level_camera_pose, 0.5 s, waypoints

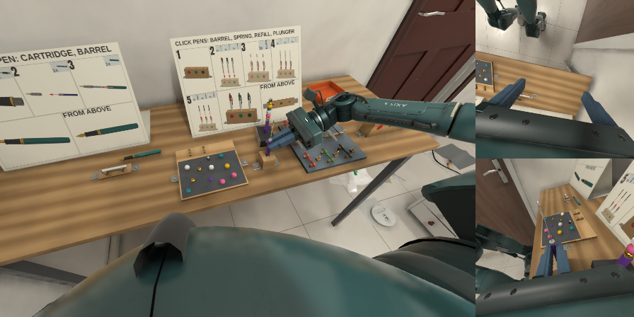R 94 389 370, -88 40 -26, -28 0 96, 9. L -428 191 93, 0 100 0, -96 0 -28, 110. Base. Head -16 51. Camera 478, 0 77 63, 100 0 0
R523597343412540474472500596009 L393548273500600500404500472110 B500500500 E500500

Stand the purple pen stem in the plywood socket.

R524599342412540474472500596000
